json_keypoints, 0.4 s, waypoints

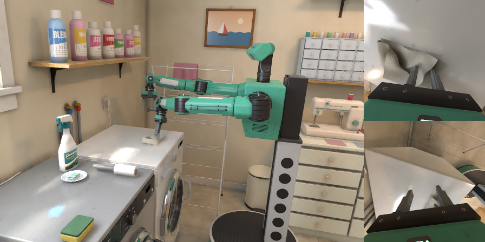R 817 -218 159, 0 17 -98, -88 -47 -9, 62. L 696 -62 28, 9 31 -95, 3 -95 -31, 32. Camera 148 1584 603, 22 -94 -27, -97 -24 4
{"right": {"points": [816.9, -239.2, 277.0, 853.2, -199.4, 162.3, 781.5, -237.4, 155.4]}, "left": {"points": [684.9, -99.5, 141.5, 696.6, -86.8, 20.0, 694.9, -37.4, 36.1]}}

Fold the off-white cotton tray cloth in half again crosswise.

{"right": {"points": [817.0, -239.3, 277.2, 853.4, -199.5, 162.5, 781.6, -237.5, 155.5]}, "left": {"points": [685.7, -110.9, 147.9, 697.7, -104.1, 24.4, 695.7, -42.8, 44.4]}}
